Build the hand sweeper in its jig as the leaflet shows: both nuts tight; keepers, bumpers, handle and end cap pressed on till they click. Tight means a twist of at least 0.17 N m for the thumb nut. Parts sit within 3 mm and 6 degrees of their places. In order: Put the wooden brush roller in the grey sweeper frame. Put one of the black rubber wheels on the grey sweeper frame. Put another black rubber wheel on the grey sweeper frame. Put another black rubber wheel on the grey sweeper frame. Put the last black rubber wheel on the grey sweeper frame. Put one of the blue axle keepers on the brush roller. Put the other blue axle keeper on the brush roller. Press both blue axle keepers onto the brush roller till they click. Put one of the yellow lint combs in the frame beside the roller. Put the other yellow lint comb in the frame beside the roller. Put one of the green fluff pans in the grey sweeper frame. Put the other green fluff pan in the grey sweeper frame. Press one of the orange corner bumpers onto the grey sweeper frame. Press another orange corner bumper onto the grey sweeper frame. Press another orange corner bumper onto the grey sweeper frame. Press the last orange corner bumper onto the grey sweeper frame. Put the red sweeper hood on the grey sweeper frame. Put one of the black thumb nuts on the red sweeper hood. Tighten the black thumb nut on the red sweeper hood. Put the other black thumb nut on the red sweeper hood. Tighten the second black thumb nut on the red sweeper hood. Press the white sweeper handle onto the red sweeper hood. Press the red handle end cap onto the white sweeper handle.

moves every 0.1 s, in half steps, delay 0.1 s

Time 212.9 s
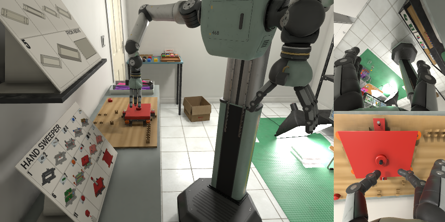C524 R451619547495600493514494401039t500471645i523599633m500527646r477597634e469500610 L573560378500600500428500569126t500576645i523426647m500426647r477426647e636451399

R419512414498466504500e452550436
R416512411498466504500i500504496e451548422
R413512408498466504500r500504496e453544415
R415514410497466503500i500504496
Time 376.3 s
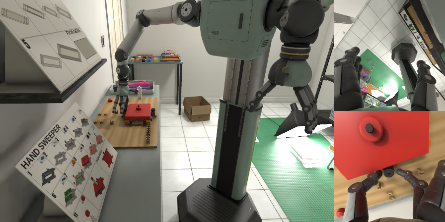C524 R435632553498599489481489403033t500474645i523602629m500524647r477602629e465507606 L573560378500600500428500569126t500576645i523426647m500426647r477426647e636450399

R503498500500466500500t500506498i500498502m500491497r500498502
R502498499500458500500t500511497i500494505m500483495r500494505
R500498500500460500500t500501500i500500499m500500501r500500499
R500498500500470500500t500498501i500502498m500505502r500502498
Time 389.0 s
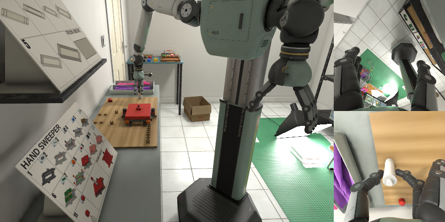C524 R449628631500600500504500400023t500479645i523597634m500520646r477600632e474485614 L573560378500600500428500569126t500576645i523426647m500426647r477426647e635450399

R503494500t500516494i500496503r500494505
R504478499i500496503r500494505
R503462497r500493505
R502454490m500477491r500493504
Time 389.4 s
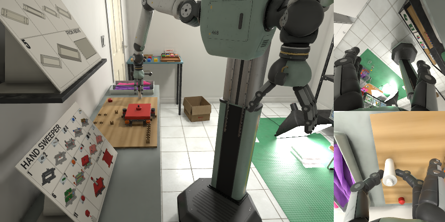C524 R449626631500600500504500400022t500480644i523591639m500520646r477593637e474484614 L573560378500600500428500569126t500576645i523426647m500426647r477426647e635450399

R504452476t500515494i500498501r500496502
R508458450r500495503
R509464417r500493504
R513466393i500497501
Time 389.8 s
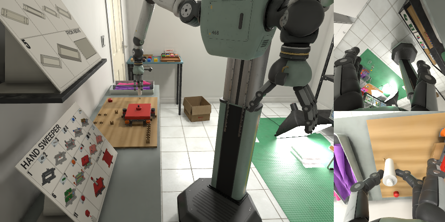C524 R450617623500600500504500400022t500480644i523588640m500520646r477587641e477474613 L573560378500600500428500569126t500576645i523426647m500426647r477426647e635450399

R514464379499500498500i500496502r500496502
R513468380i500495503r500498501
R511470379i500494503r500498501
R510470380497500500500
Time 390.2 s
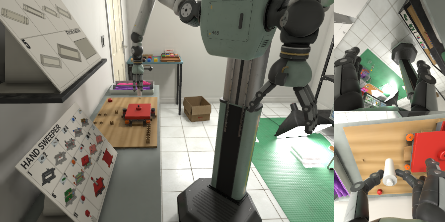C524 R453610598500600500504500400022t500480644i523584642m500520646r477581644e479468612 L573560378500600500428500569126t500576645i523426647m500426647r477426647e635450399

R510468377
R511468382i500497501
R511470382e480540501
R511478395
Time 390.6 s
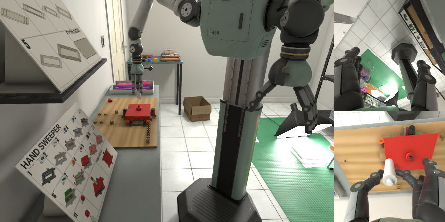C524 R455603571500600499504499400022t500480644i523579645m500520646r477580645e477470611 L573560378500600500428500569126t500576645i523426647m500426647r477426647e635450399

R509488414
R507504442
R504520468
R504528489
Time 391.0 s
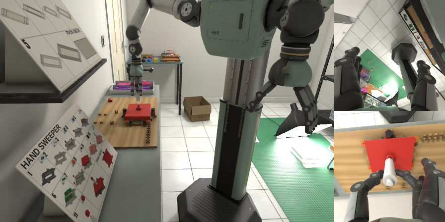C524 R456602555500600499504499400022t500480644i523578645m500520646r477580645e472481610 L573560378500600500428500569126t500576645i523426647m500426647r477426647e636450399

R505530496
R504518502498500501500
hold
hold
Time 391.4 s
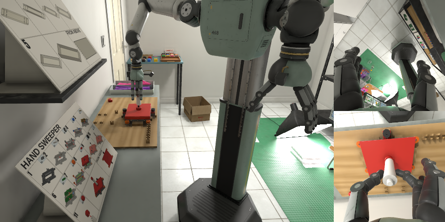C524 R457608554500600498504498400022t500480644i523578645m500520646r477580645e469486610 L573560378500600500428500569126t500576645i523426647m500426647r477426647e636450399

hold
hold
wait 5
R500502500
R498504501503500500500
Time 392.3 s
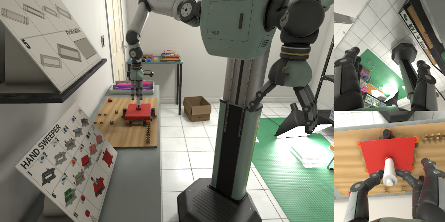C524 R457607554500600498504498400022t500480644i523578645m500520646r477580645e470486610 L573560378500600500428500569126t500576645i523426647m500426647r477426647e636450399

hold
R501502502
hold
hold
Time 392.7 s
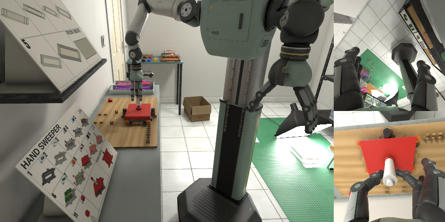C524 R456609554500600500504500400022t500480644i523578645m500520646r477580645e469488609 L573560378500600500428500569126t500576645i523426647m500426647r477426647e636450399

hold
R500502500
R500506500498500501500
R503506500
R504504502
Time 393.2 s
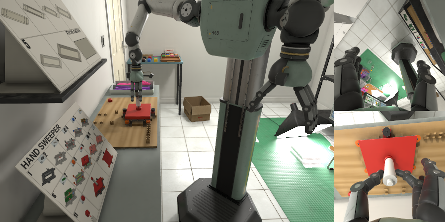C524 R456610554499600499504499400022t500480644i523578645m500520646r477580645e469488609 L573560378500600500428500569126t500576645i523426647m500426647r477426647e636450399

hold
hold
hold
R503502500
R504506502
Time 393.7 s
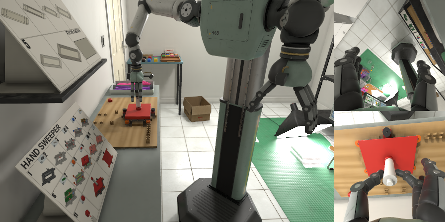C524 R456610554499600499504499400022t500480644i523578645m500520646r477580645e469488609 L573560378500600500428500569126t500576645i523426647m500426647r477426647e636450399

R504506502
R503506500
R501506502
R501506502
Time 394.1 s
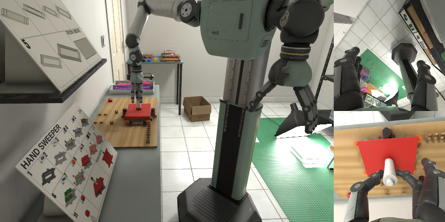C524 R457612554500600499504499400022t500480644i523578645m500520646r477580645e468490609 L573560378500600500428500569126t500576645i523426647m500426647r477426647e636450399

R503508503
R504508502
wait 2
R503504500t500507498m500488497
R503500500t500501500m500500501
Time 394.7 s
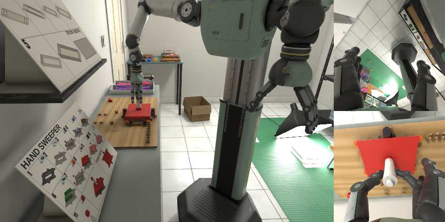C524 R456612554499600499504499400022t500480644i523578645m500520646r477580645e468490609 L573560378500600500428500569126t500576645i523426647m500426647r477426647e635450399

R504498502t500499500m500501500
R504498502
Rt500499499m500500499
R503494500t500499500m500501500
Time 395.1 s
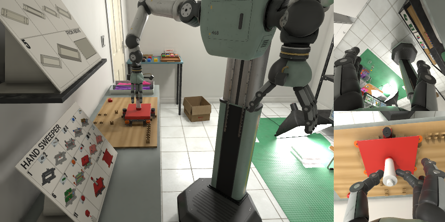C524 R456612554500600499504499400026t500478644i523578645m500522646r477580645e468490609 L573560378500600500428500569126t500576645i523426647m500426647r477426647e635450399

R490484500t500495500i500502499m500504500r500501499
R473476499t500489500i500512493m500510500r500512493
R463472502t500489500i500517491r500514492
R459476510t500492500i500516490m500506500r500515490
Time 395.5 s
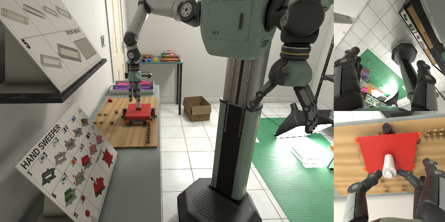C524 R453609554499600499504499400038t500472644i523584642m500527646r477585642e469489609 L573560378500600500428500569126t500576645i523426647m500426647r477426647e636450399

R455486527i500514490r500511492
R452500545i500506495r500509493
R443514566i500508493r500507494
R437524581498500501500i500507494
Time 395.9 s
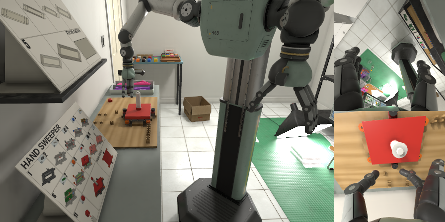C524 R442607561500600499504499400047t500467644i523597634m500531646r477600632e470485610 L573560378500600500428500569126t500576645i523426647m500426647r477426647e636450399

R434530586i500504496
R432532587i500504497
R433530589i500501499r500502498
R432526593500500500500i500501499
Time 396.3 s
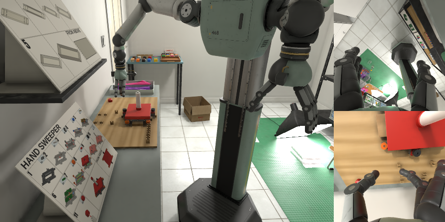C524 R427614579500600498504498400047t500467644i523602630m500531646r477598633e470486610 L573560378500600500428500569126t500576645i523426647m500426647r477426647e636450399

R435526588
R434526586498500501500r500505496
R435528585
R435526585
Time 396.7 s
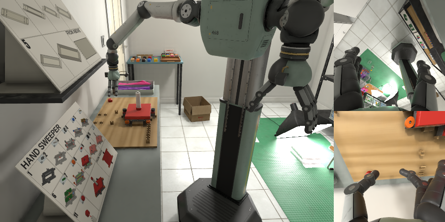C524 R411620598500600497504497400047t500467644i523602629m500531646r477598633e467495608 L573560378500600500428500569126t500576645i523426647m500426647r477426647e636450399

R449522571
R465518555r500502498
R471516547e480572460
R477518538500500500500e470572436
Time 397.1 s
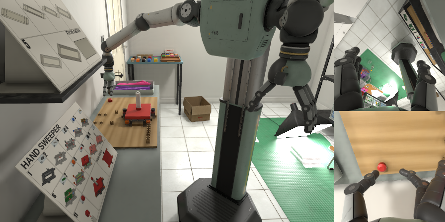C524 R401626613500600497504497400047t500467644i523602629m500531646r477601631e465511604 L572560378500600500428500569126t500576645i523426647m500426647r477426647e636450399

R485526523r500502498e467568426
R489530515r500503497e474566418
R490528510e484554433
R491522505e494536461
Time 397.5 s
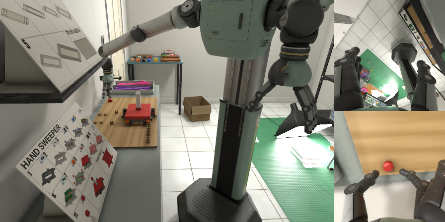C524 R397632617501600496504496400047t500467644i523602629m500531646r477601631e459526589 L573560378500600500428500569126t500576645i523426647m500426647r477426647e636450399

R501514504e501520486
R504504502
hold
hold
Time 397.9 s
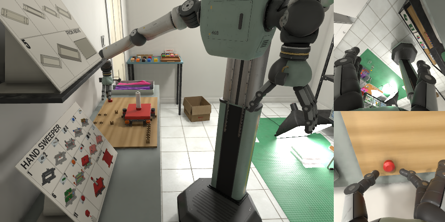C524 R396635617500600496504496400047t500467644i523602629m500531646r477601631e458531584 L573560378500600500428500569126t500576645i523426647m500426647r477426647e636450399

hold
hold
hold
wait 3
R506496501
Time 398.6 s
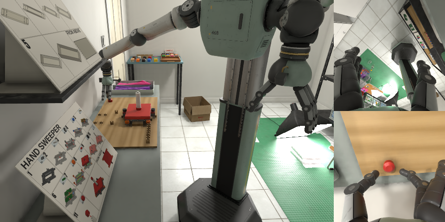C524 R396635617500600497504497400047t500467644i523602629m500531646r477601631e458531584 L573560378500600500428500569126t500576645i523426647m500426647r477426647e636451399

hold
hold
hold
R506514501t500503501m500497501r500502498
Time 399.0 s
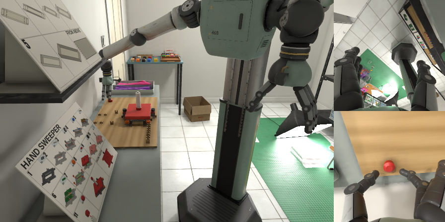C524 R396635617500600497504497400047t500467644i523602629m500531646r477601631e458531584 L573560378500600500428500569126t500576645i523426647m500426647r477426647e636451399

R506530501t500503500m500495500
R506530498t500514497i500496503m500479494r500499500
R504520499t500501500i500501500m500499500r500503498
R504510499t500507499i500500501m500492498r500503498
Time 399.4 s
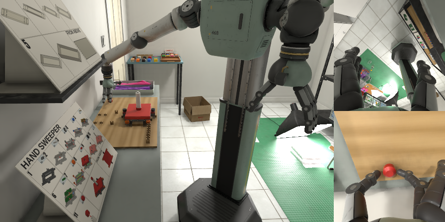C524 R397640617501600497504497400030t500473644i523601631m500521644r477598633e460535583 L573560378500600500428500569126t500576645i523426647m500426647r477426647e636451399

Rt500497502i500502498m500509503
Rt500498501m500506502r500503497
Rt500496501
Rt500498500m500502500
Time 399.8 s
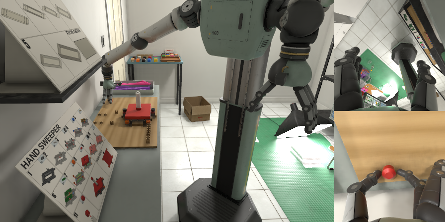C524 R397641617500600497504497400037t500472645i523599632m500527647r477602630e460536583 L573560378500600500428500569126t500576645i523426647m500426647r477426647e636451399

Rt500499500i500502498
hold
Ri500502498
R503498500i500505496
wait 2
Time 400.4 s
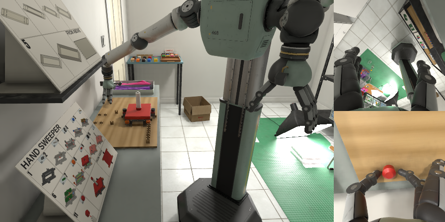C524 R397641618500600497504497400039t500471645i523598633m500527646r477602629e460537583 L573560378500600500428500569126t500576645i523426647m500426647r477426647e636451399

hold
Rt500503500i500502498m500497500
R503496500t500505500m500495500e498492504
hold
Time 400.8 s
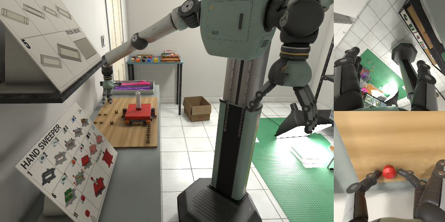C524 R397641618500600497504497400037t500472645i523601630m500526646r477602629e460537583 L573560378500600500428500569126t500576645i523426647m500426647r477426647e636451399

Rt500505500m500496500
Rt500505500m500496500
Rt500501500m500495500
Rt500505499i500501499m500492498r500499501
Rt500511496i500498501m500483494r500494505
Rt500516494i500495504m500476490
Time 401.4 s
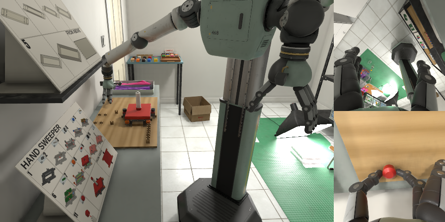C524 R397641618500600497504497400028t500476645i523600632m500522647r477602630e460536583 L573560378500600500428500569126t500576645i523426647m500426647r477426647e636450399

R504494499i500494505r500494505
R504480499t500517494i500495504m500476490r500494505e495466522
R506462498i500496502r500493505
R518452490i500497502r500493505
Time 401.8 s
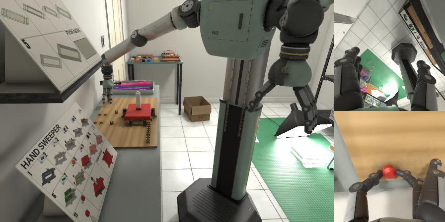C524 R397639617500600497504497400026t500477644i523592638m500521646r477595636e460533585 L572560378500600500428500569126t500576645i523426647m500426647r477426647e636450399

R528450477i500498501r500493504
R539452462i500495503r500493504
R548458448r500493504
R555460438i500495503r500493504
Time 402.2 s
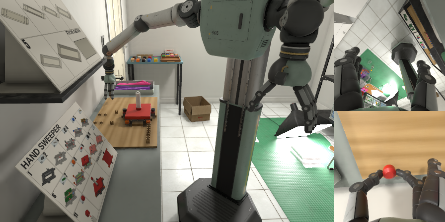C524 R403629612500600497504497400026t500478644i523588641m500521646r477586641e463513602 L573560378500600500428500569126t500576645i523426647m500426647r477426647e636451399

R564454426
R573446419
R580442415i500498501r500497501
R582442417
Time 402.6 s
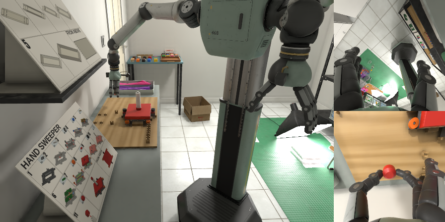C524 R417619596500600497504497400026t500478644i523584643m500521646r477581644e469496611 L573560378500600500428500569126t500576645i523426647m500426647r477426647e636450399

R580442418
R582442414
R582444417i500498501r500499500
R579442416
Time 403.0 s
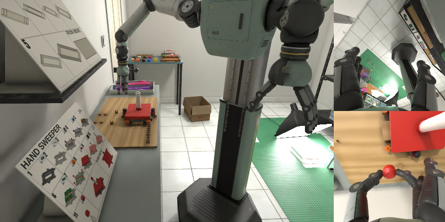C524 R434607578499600497504497400026t500478644i523583643m500521646r477579645e476485615 L573560378500600500428500569126t500576645i523426647m500426647r477426647e635450399

R579440416
R576444419
R566456430
R557470440
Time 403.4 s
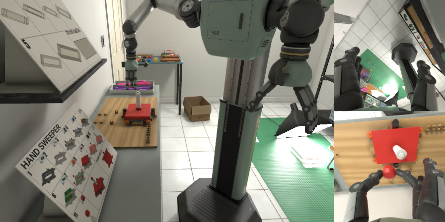C524 R450594561499600497504497400026t500478644i523581644m500521646r477577645e479480617 L573560378500600500428500569126t500576645i523426647m500426647r477426647e635450399

R536492459
R517514480
R508528494
R503528500
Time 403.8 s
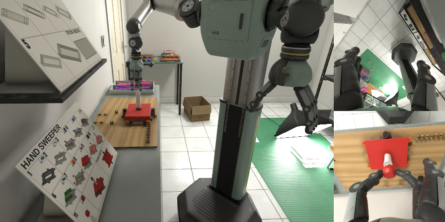C524 R457594553500600497504497400026t500478644i523581644m500521646r477578645e477483615 L573560378500600500428500569126t500576645i523426647m500426647r477426647e635450399

R501516502
hold
hold
hold
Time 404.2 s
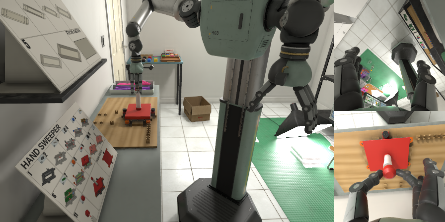C524 R457598553500600497504497400026t500478644i523581644m500521646r477578645e475485615 L573560378500600500428500569126t500576645i523426647m500426647r477426647e636450399

hold
R501500502
hold
R501500502
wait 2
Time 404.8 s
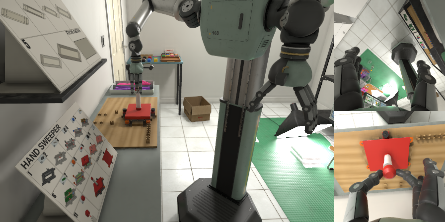C524 R457598553500600497504497400026t500478644i523581644m500521646r477578645e475485615 L573560378500600500428500569126t500576645i523426647m500426647r477426647e636450399

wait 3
R503504503501500504500
R502506506500502510500
R504506505
R503504503
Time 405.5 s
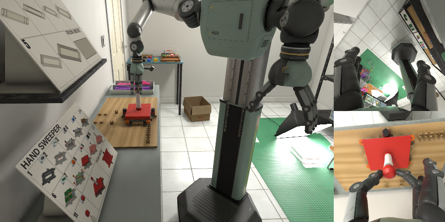C524 R457599554496600497503497400026t500478644i523581644m500521646r477578645e475485615 L573560378500600500428500569126t500576645i523426647m500426647r477426647e636450399

hold
hold
hold
R501502502
R503506500500498500500
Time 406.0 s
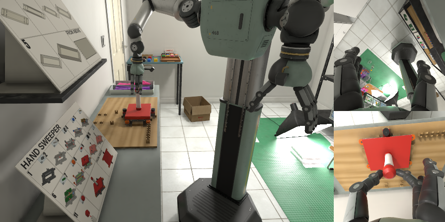C524 R456600554496600497503497400026t500478644i523581644m500521646r477578645e475485615 L573560378500600500428500569126t500576645i523426647m500426647r477426647e636450399

R504506502
R504504502
hold
hold
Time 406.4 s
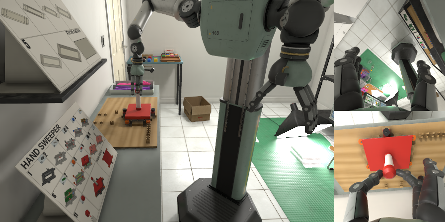C524 R457601554496600497504497400026t500478644i523581644m500521646r477578645e475485614 L573560378500600500428500569126t500576645i523426647m500426647r477426647e636450399

R501500502
hold
hold
R503502500500500497500
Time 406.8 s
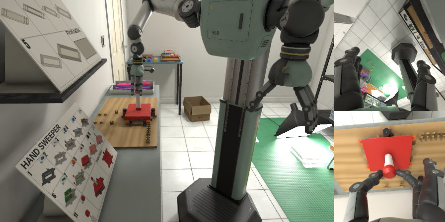C524 R457601554496600497504497400026t500478644i523581644m500521646r477578645e475485614 L573560378500600500428500569126t500576645i523426647m500426647r477426647e636450399

R500504500498502494500
R500506500
R503508500
R503510500
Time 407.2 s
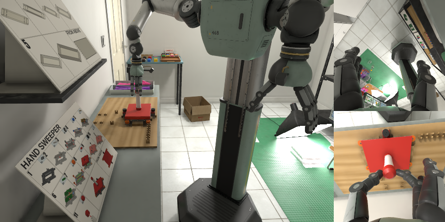C524 R456602554499600496503496400026t500478644i523581644m500521646r477578645e474486614 L573560378500600500428500569126t500576645i523426647m500426647r477426647e636450399

R501510502
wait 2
R501510502
R501512502
hold
Rt500515495i500499500
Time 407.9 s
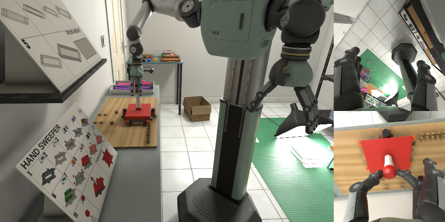C524 R456602554498600496503496400026t500478644i523581644m500521646r477578645e474486614 L573560378500600500428500569126t500576645i523426647m500426647r477426647e635450399

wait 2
R501508502t500507498m500487496
R501504502t500501500i500501500m500499500
R501502502t500499500m500501500
R501500502
Rt500499500
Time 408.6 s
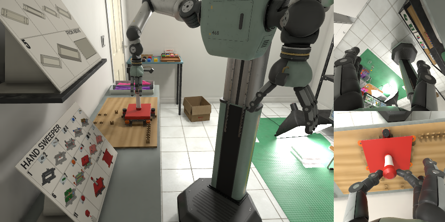C524 R456602554499600496503496400029t500477644i523581644m500523646r477578645e474486614 L573560378500600500428500569126t500576645i523426647m500426647r477426647e635451399

R503494500t500499500i500501499m500501500r500502499
R504480499t500495500i500502499m500504500r500503499
R504462499t500489500i500512493m500509500r500514493
R504454505t500485500i500514492m500511500r500517491
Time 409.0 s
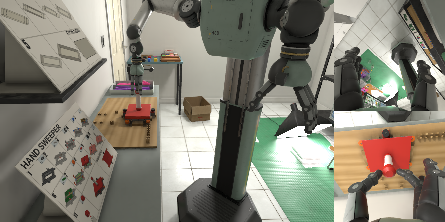C524 R457600554499600496504496400034t500474644i523582643m500526646r477580644e475485614 L573560378500600500428500569126t500576645i523426647m500426647r477426647e636450399

R507456512t500490500i500512492r500516490
R518468540i500507494r500511492
R525484568i500504496
R533494590i500505496
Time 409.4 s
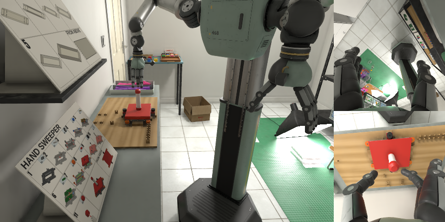C524 R459592560499600496503496400054t500463644i523594637m500535646r477596635e481477617 L573560378500600500428500569126t500576645i523426647m500426647r477426647e636450399

R536498597i500505496r500504497e571442519
R536498600r500504496e571450517
R532498598i500504497e566456510
R532498598i500504497r500503497e563460507
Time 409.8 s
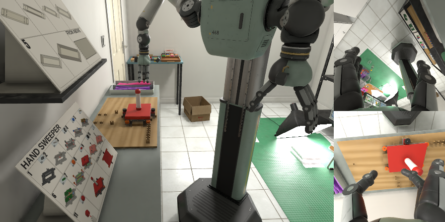C524 R466592580499600496503496400055t500463644i523596635m500535646r477600632e496464622 L573560378500600500428500569126t500576645i523426647m500426647r477426647e636450399

R532498595i500504497
R533500590i500504496
R531500581
R524498561i500503497
